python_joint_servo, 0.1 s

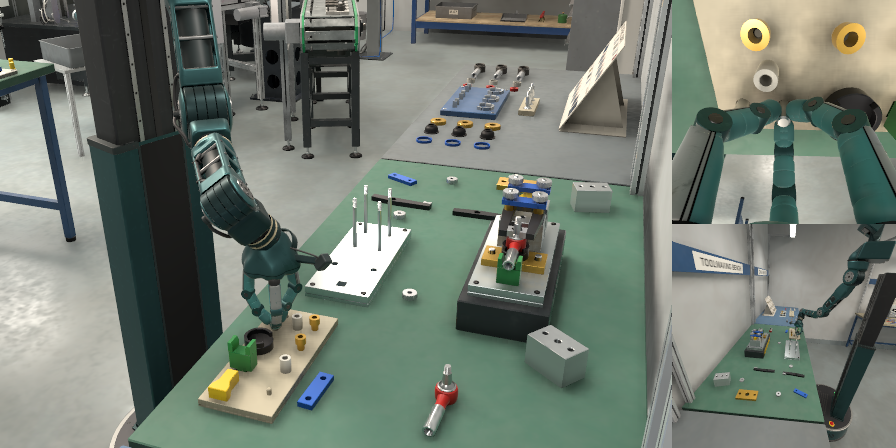R joints 32 27 56 36 -101 65, 462 -165 37, 0 0 -100, -10 -99 0, 6, tips 0 -12 152, 10 6 152, -10 6 152. Torso joints 837. Base. Camera 1246 -846 699, -62 66 -43, 74 68 -2
arm.servo_j([0.560, 0.475, 0.975, 0.627, -1.761, 1.137])
arm.gripper.move(0.006)
arm.move_thumb(0.000, -0.012, 0.152)
arm.move_index(0.010, 0.006, 0.152)
arm.move_middle(-0.010, 0.006, 0.152)
torso.move(0.837)
base.move(0.000, 0.000, 0.000)

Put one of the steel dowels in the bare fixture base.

arm.gripper.move(0.000)
arm.move_thumb(0.000, 0.003, 0.144)
arm.move_index(-0.009, -0.005, 0.140)
arm.move_middle(0.010, -0.006, 0.139)
